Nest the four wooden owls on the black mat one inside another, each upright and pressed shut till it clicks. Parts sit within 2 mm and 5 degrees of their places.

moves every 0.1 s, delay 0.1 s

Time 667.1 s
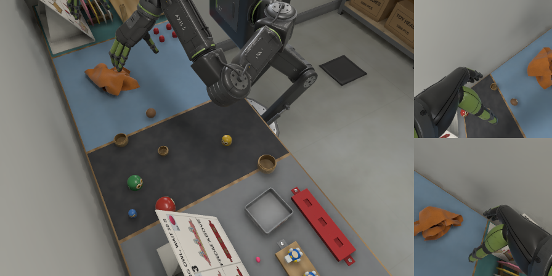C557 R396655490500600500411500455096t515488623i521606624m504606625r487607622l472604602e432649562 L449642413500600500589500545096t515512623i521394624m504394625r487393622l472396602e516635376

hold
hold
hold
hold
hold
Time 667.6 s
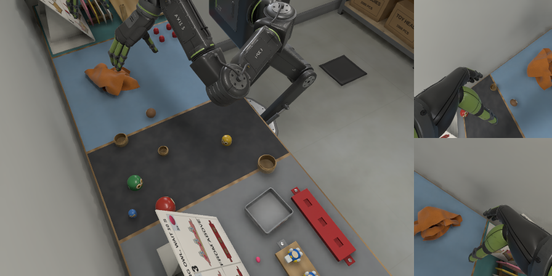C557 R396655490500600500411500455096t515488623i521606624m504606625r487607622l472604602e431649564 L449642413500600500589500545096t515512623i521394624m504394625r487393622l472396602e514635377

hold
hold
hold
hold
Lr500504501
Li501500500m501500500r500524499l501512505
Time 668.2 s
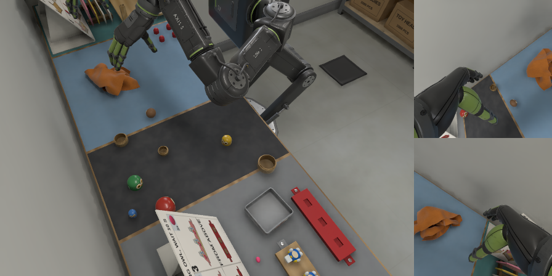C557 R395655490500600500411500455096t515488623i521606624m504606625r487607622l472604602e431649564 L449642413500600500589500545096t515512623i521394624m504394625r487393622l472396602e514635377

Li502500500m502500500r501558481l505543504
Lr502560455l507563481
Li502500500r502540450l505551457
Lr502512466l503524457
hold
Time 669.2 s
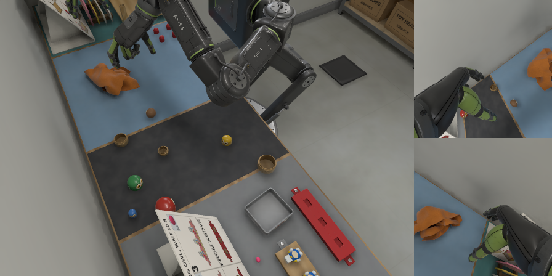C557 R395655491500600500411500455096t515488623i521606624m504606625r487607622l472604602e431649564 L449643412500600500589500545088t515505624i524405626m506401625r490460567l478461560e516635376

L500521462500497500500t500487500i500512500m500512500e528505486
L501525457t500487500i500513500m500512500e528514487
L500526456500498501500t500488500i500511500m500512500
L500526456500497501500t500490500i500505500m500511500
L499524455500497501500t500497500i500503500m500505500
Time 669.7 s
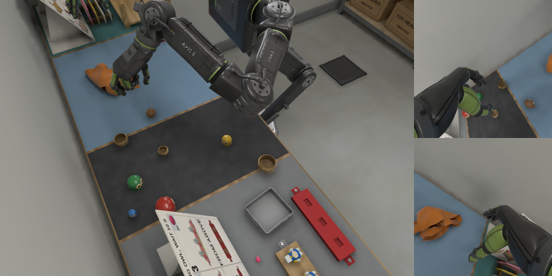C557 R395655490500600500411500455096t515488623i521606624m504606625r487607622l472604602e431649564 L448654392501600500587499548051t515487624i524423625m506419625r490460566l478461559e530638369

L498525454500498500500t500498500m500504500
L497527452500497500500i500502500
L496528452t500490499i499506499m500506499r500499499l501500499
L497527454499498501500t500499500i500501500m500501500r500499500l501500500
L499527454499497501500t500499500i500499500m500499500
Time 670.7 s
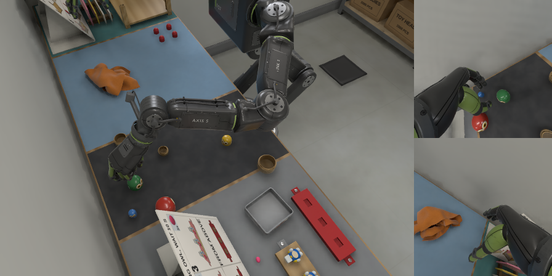C557 R395655490500600500411500455096t515488623i521606624m504606625r487607622l472604602e431649564 L446684340501600501582499557038t515480624i524427625m506426625r490460566l479461560e540650367

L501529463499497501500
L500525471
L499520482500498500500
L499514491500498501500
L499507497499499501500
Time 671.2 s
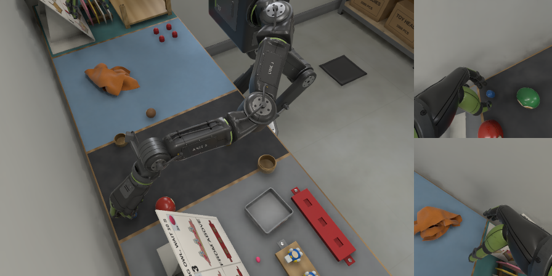C557 R395655490500600500411500455096t515488623i521606624m504606625r487607622l472604602e431649564 L446699321500600501580499560039t515480624i524426625m506426625r490460566l479461560e534654370

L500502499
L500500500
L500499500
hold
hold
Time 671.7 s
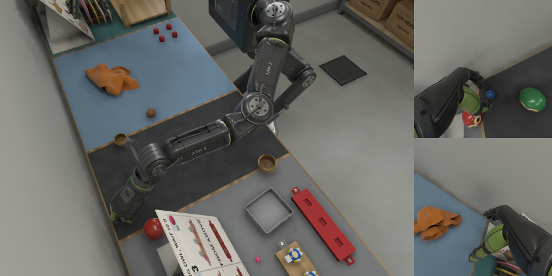C557 R395655490500600500411500455096t515488623i521606624m504606625r487607622l472604602e431649564 L446702320500600500579500561039t515480624i524426625m506426625r490460566l479461560e533655370

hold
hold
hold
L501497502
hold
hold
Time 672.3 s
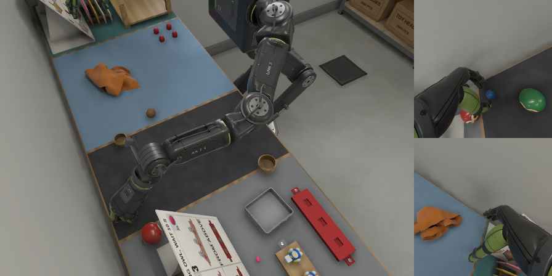C557 R395655490500600500411500455096t515488623i521606624m504606625r487607622l472604602e431649564 L446702320500600500579500561039t515480624i524426625m506426625r490460566l479461560e533655370

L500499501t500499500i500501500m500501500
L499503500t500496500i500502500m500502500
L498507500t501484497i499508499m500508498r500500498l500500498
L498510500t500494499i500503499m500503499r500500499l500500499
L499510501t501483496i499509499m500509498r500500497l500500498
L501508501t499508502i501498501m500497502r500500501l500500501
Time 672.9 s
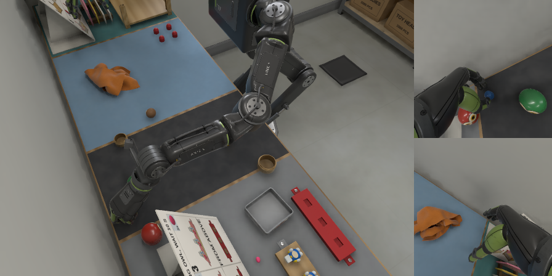C557 R395655490500600500411500455096t515488623i521606624m504606625r487607622l472604602e431649564 L445705320500600500579500561023t516469623i523432625m506432624r490460565l479461558e531656371

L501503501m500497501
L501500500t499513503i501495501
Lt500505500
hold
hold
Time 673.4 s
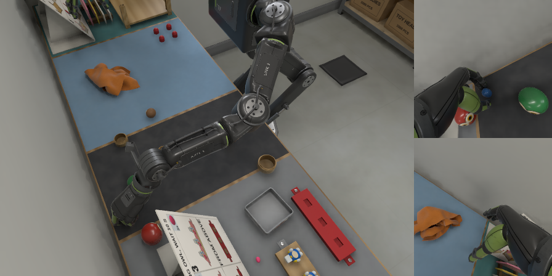C557 R395655490500600500411500455096t515488623i521606624m504606625r487607622l472604602e431649564 L445707319500600500579500561033t515477624i524429626m506429625r490460566l478461559e531657372

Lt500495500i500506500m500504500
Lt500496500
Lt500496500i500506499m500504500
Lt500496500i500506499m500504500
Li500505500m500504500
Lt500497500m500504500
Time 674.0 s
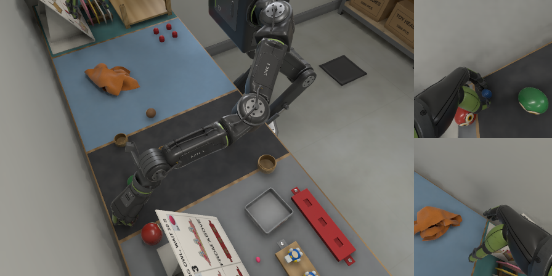C557 R395655490500600500411500455096t515488623i521606624m504606625r487607622l472604602e431649564 L445707319500600500579500561023t515473624i524436625m506434625r490460566l478461559e531657372

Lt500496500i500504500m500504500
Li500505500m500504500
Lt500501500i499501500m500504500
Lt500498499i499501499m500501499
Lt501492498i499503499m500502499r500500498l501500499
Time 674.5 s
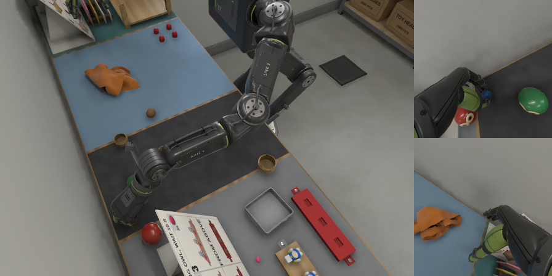C557 R395655490500600500411500455096t515488623i521606624m504606625r487607622l472604602e431649564 L445707319500600500579500561016t515471625i524441626m506439625r490460566l478461559e531657372

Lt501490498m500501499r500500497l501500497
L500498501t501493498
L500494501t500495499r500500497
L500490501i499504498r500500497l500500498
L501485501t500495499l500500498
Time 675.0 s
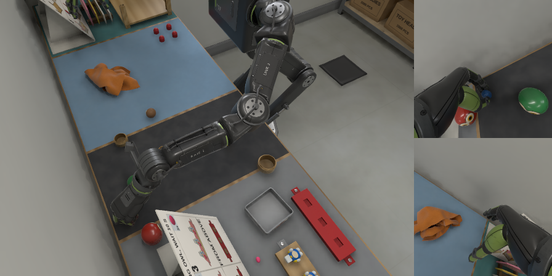C557 R395655490500600500411500455096t515488623i521606624m504606625r487607622l472604602e431649564 L445707319500600500579500561015t515469624i524440626m506438625r490460563l479461557e531657372

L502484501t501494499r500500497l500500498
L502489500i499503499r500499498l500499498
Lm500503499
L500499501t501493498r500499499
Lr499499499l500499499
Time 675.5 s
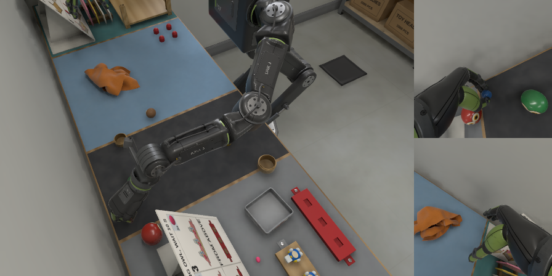C557 R395655490500600500411500455096t515488623i521606624m504606625r487607622l472604602e431649564 L445701319500600500579500561015t515469624i524440625m506438625r490459559l479460554e531655371

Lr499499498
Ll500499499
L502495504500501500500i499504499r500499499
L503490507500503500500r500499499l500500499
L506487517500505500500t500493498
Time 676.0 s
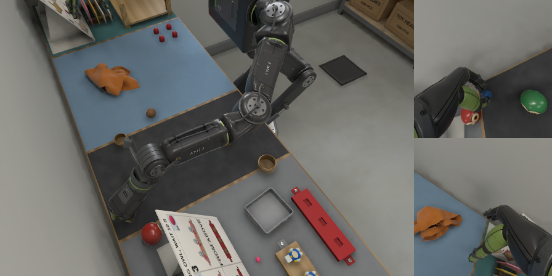C557 R395655490500600500411500455096t515488623i521606624m504606625r487607622l472604602e431649564 L445701320500600500580500560014t515469624i524440625m506439625r490458557l478459552e532655371

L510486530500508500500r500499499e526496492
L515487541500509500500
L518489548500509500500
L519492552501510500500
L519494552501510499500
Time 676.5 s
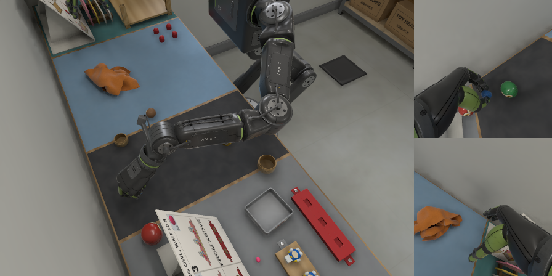C557 R395655490500600500411500455096t515488623i521606624m504606625r487607622l472604602e431649564 L451695336499600499587501549014t515469624i523440625m506439625r490457557l478459552e546653367

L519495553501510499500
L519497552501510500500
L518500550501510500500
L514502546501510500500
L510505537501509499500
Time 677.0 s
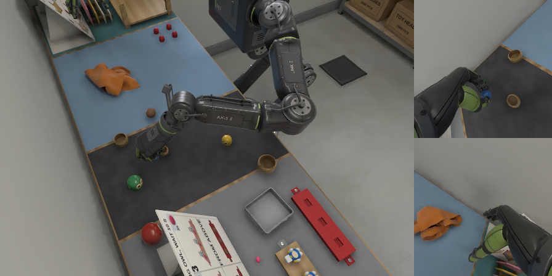C557 R395655490500600500411500455096t515488623i521606624m504606625r487607622l472604602e431649564 L460693364499600499595501532014t515469624i523440625m506439625r490457557l478459552e560652366

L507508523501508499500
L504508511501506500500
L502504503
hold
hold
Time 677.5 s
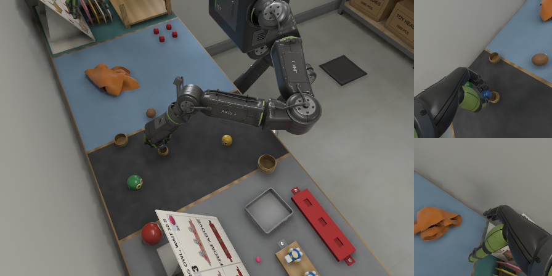C557 R395655490500600500411500455096t515488623i521606624m504606625r487607622l472604602e431649564 L463697374500600500598500520014t515469624i523440625m506439625r490457557l478459552e563652367

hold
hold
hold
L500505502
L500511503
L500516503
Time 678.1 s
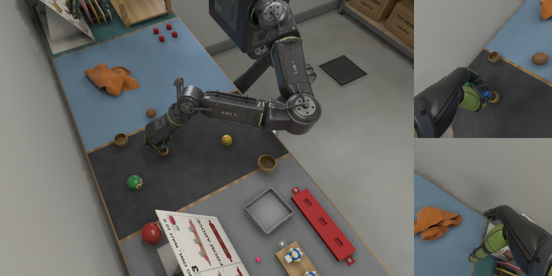C557 R395655490500600500411500455096t515488623i521606624m504606625r487607622l472604602e431649564 L463699375500600501598500521014t515469624i523440625m506439625r490457557l478459552e563653367

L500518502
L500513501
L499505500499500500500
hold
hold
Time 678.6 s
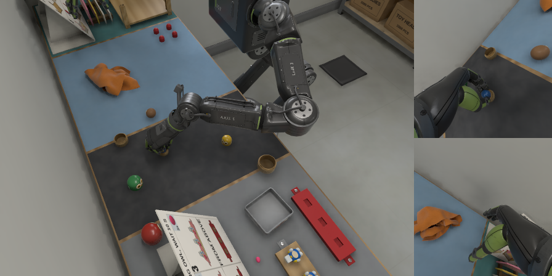C557 R395655490500600500411500455096t515488623i521606624m504606625r487607622l472604602e431649564 L463705375500600500598500520014t515469624i523440625m506439625r490457557l478459552e562655367

L501499501
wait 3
Lt500495499i500503499
Lt500498500i500501500m500501500
Lt500501500i500499500m500499500
Lt500503500i500496500m500497500
Lt500505500i500495500m500495500
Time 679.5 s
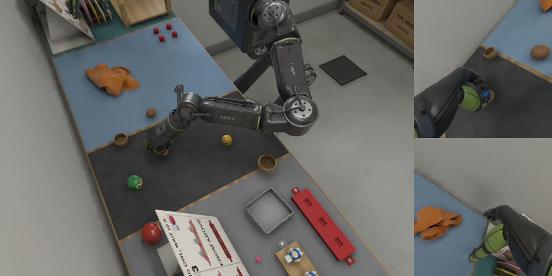C557 R395655490500600500411500455096t515488623i521606624m504606625r487607622l472604602e431649564 L463706375500600500598500520016t514470624i524440626m506438625r490457557l478459552e562655367

Lt500509500i500489500m500491500r500501502l500500502
Lt501505500i500492500m500493500r500503504l501502505
Lr500502506l501502505
Lr500501503l500501502
Lr500500502l500500502
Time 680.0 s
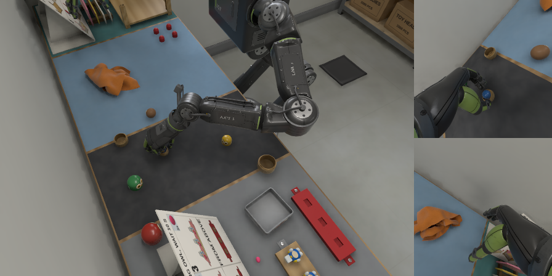C557 R395655490500600500411500455096t515488623i521606624m504606625r487607622l472604602e431649564 L463706375500600500598500520033t515477624i524429625m506429625r490460560l478460556e562655367

L501497500r500500502
L501491500
L501485501r500500502l501500502e500492498
L501488501r500500502
Lr500500502
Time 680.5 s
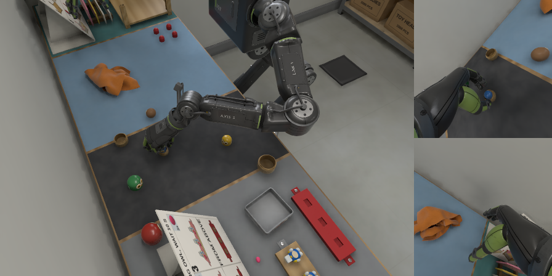C557 R395655490500600500411500455096t515488623i521606624m504606625r487607622l472604602e431649564 L463702375500600500598500520033t515477624i524429625m506429625r490460564l478461558e562654367

Ll500500501
Lr500500501
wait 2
L501503502t500497500i500502500m500501500
L501508503t500493499i500504499m500503499r500500498l500500498
L500509503t500498500i500502500m500501500r500501500l500501500
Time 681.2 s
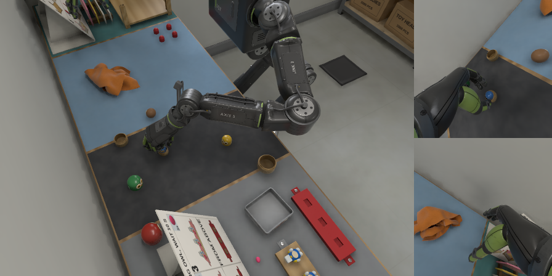C557 R395655490500600500411500455096t515488623i521606624m504606625r487607622l472604602e431649564 L463702375500600500598500520032t515477624i524429625m506429625r490460566l479461560e562653367

L500507501t500501500m500501500r500500501
L500505500i500499501r500500501l500500501
L501503500i500499500
hold
hold
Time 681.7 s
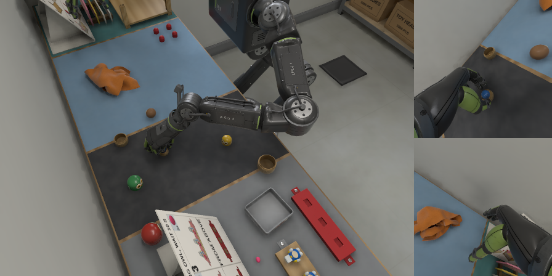C557 R395655490500600500411500455096t515488623i521606624m504606625r487607622l472604602e431649564 L463706375500600500598500520029t515475624i524431626m506431625r490460566l478461559e562655367

hold
Lt500496500i500505500m500504500
hold
Lt500496500i500505500m500505500
Lt500496500i500505500m500505500
Li500505500m500505500
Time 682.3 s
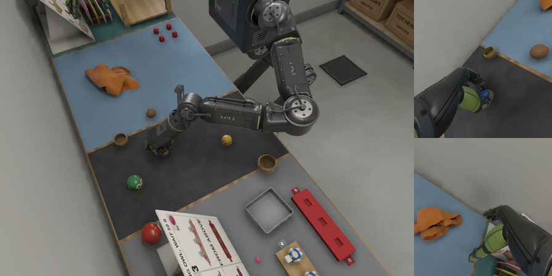C557 R395655490500600500411500455096t515488623i521606624m504606625r487607622l472604602e431649564 L463706375500600500598500520021t515471624i524436625m506435625r490460566l478461560e562654367

Lt500497500i500505500m500505500
Lt500499500i500505500m500499500
Lt500501500i500506500
Lt500497499i499501499m500502499
Lt500492498i499502498m500505498r500500498l501500498
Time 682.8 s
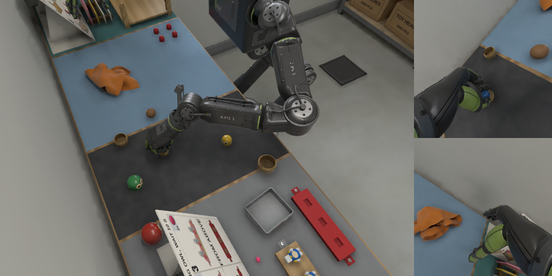C557 R395655490500600500411500455096t515488623i521606624m504606625r487607622l472604602e431649564 L463706375500600500598500520017t515471625i524442626m506437625r490460566l478461560e562654367

Lt501493499i499500499m500504499r500500497
Lt501495499l501500497
Lr500500497
Li500503499m500504499l500499498
Lt500495499r500499498
Lr500499498l500499498
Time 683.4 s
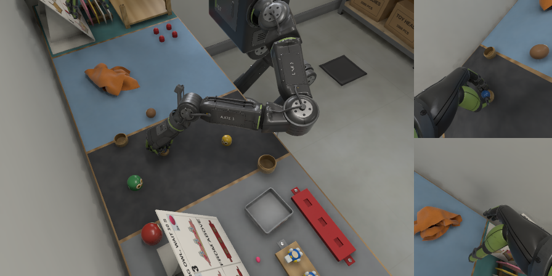C557 R395655490500600500411500455096t515488623i521606624m504606625r487607622l472604602e431649564 L463706375500600500598500520015t515470624i524441625m506438625r490460562l479461556e562654367

hold
Lr500499498
L501498502l500500499
Lt501494499
hold
L501499500r500500499
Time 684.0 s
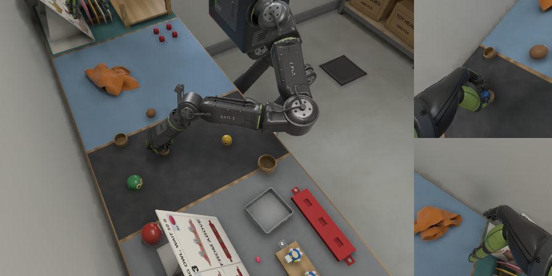C557 R395655490500600500411500455096t515488623i521606624m504606625r487607622l472604602e431649564 L463706376500600500598500520015t515470624i524442625m506438626r490458559l479460554e562654367

L501500500t500494498m500504498
L501501500
hold
Ll500499499
Lt500493499r500499499
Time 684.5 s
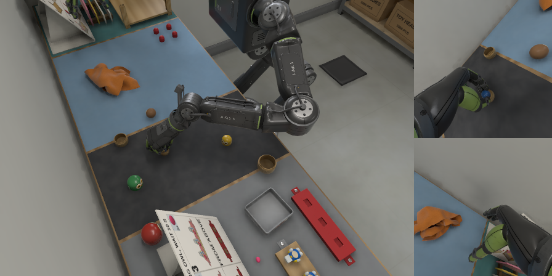C557 R395655490500600500411500455096t515488623i521606624m504606625r487607622l472604602e431649564 L463706375500600500598500520014t515469624i524442625m506438625r490458559l479460553e563654367

hold
hold
Lt500497499i500501500m500502499
Lt500500499i500501500m500501500r500501500
Lt500503500i500498500m500498500
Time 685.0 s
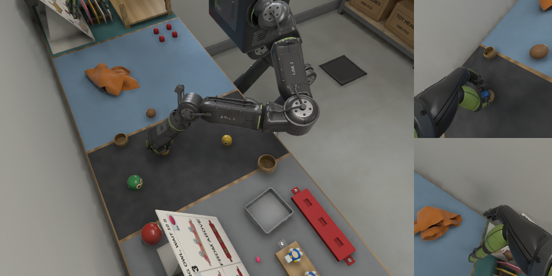C557 R395655490500600500411500455096t515488623i521606624m504606625r487607622l472604602e431649564 L463706375500600500598500520014t515469624i524441625m506438625r490458558l478459553e562654367

Lt500505500i500496500m500496500
Lt500509500i501488500m500491500r500500502l500500502
Lt500509500i500489500m500492500r500500502l500502503
Lt500507500m500495500r500501506l500501502
Lt500501500i499498500l501502503
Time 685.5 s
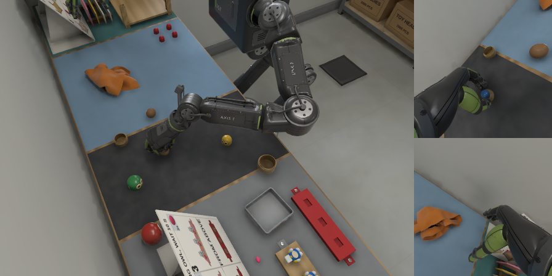C557 R395655490500600500411500455096t515488623i521606624m504606625r487607622l472604602e431649563 L463707375500600500598500520031t515477624i525432625m506430625r490458559l478459554e563655367

L501494500t500498500r500501505l501501503
L501485500
L501483500l500500502
Ll500500502
L501497501
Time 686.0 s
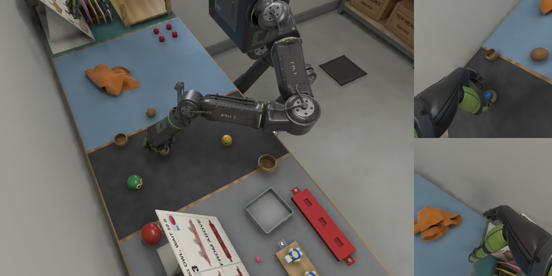C557 R395655490500600500411500455096t515488623i521606624m504606625r487607622l472604602e431649563 L464702375500600500598500520033t516478624i524430625m506429625r490460565l479461558e563653367

hold
hold
L500503500t500498500i500501500m500501500
L499507499t500493499i499503499m500503499r500500498l500499498
L500508500t500498500i500501500m500501500r499500500l500499500
L500507501t500495499i500503499m500503499r500500499l500500499
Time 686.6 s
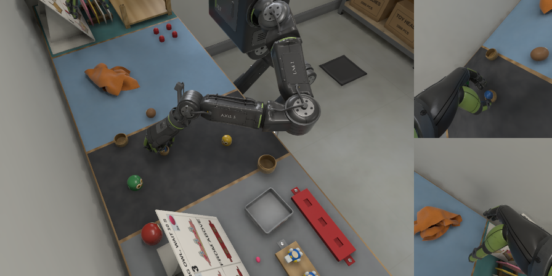C557 R395655490500600500411500455096t515488623i521606624m504606625r487607622l472604602e431649564 L463704375500600500598500520030t516475624i524431625m506430625r490460565l479461559e563654367

L501504501t499503501i500499501m500500501r500500502l500500501
L501502501r500500501
Ll500500501
Lt500501500
hold
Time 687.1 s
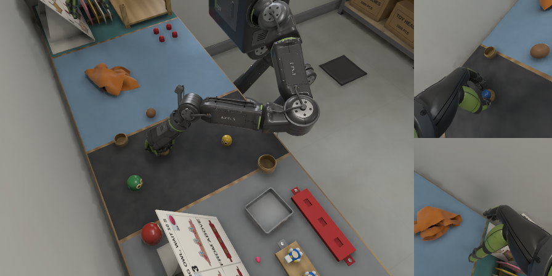C557 R395655490500600500411500455096t515488623i521606624m504606625r487607622l472604602e431649564 L463706375500600500598500520030t515476624i523430626m506431626r490460566l478461560e563654367

hold
Lt500495500i500506500m500506500
hold
Lt500495500i500506500m500506500
Lt500495500i500507500m500506500
Lt500496500i500506500m500506500
Lt500496500i500507499m500501499
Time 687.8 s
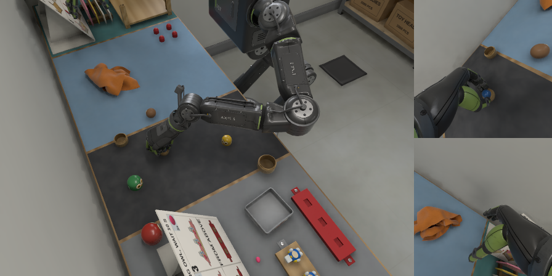C557 R395655490500600500411500455096t515488623i521606624m504606625r487607622l472604602e431649564 L463706375500600500598500520017t515470625i524438626m506438626r490460566l478461560e563654367

Lt500496499i500502499m500502498
Lt501492497i499503498m500503497r500500497l501500497
Lt501493498i499502499m500503499
Li499504499m500504499r500500497
Lr500500497l500500498
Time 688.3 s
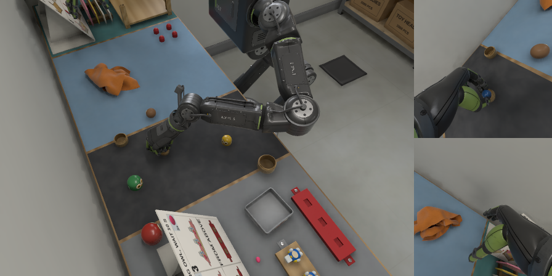C557 R395655490500600500411500455096t515488623i521606624m504606625r487607622l472604602e431649564 L463706375500600500598500520015t515469624i524439626m506439625r490460563l479461557e563654367

Ll500500498
Lr500499498
Lt501493498r500499498l500499498
hold
Lt501492498r500499498
L501498501m500504499
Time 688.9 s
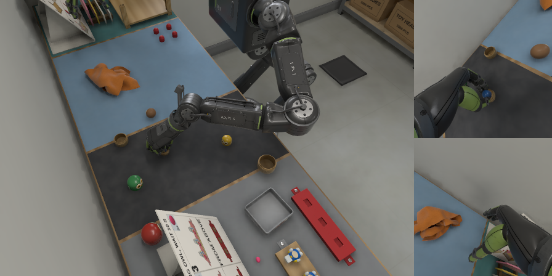C557 R395655490500600500411500455096t515488623i521606624m504606625r487607622l472604602e431649564 L463706375500600500598500520015t515469624i524440626m506440625r490459560l479460554e563654367

hold
Li499505499l500500499
hold
L501500501
Lr500499499
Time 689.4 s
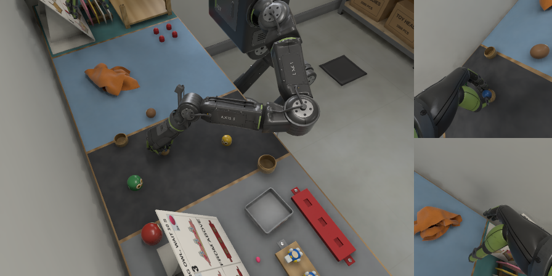C557 R395655490500600500411500455096t515488623i521606624m504606625r487607622l472604602e431649564 L463706375500600500598500520014t515469624i524440626m506440626r490459559l478459553e563654367

L500501501
Lt502492498
Ll500499499
hold
hold
